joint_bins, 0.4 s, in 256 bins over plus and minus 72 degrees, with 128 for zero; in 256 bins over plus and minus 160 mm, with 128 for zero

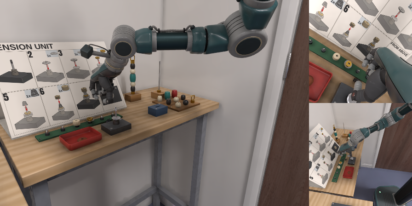R joints 20 38 -42 97 13 -63 56, 538 -184 934, 0 4 -100, 98 -20 -1, 23, tips 16 21 106, 16 73 108, 6 44 74, -10 40 66, -22 39 59. Torso joints 914. Base. Camera 26 254 1154, 54 -78 -31, -82 -57 2

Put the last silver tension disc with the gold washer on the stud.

136 117 126 106 127 137 123 61 128 128 128 128 128 128 128 128 128 128 128 128 128 128 128 128 128 128 128
